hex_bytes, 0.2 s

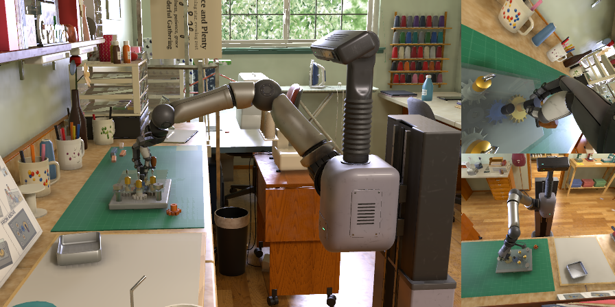R -266 418 1543, 0 100 7, -72 -5 69, 11, tips 12 26 104, 19 49 105, 5 49 105, -9 36 47. Base. Camera 496, 0 23 97, 100 0 0

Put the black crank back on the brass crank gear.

8018057F3800800800FFF7F57B881F80482680D80582780E800800800800800800
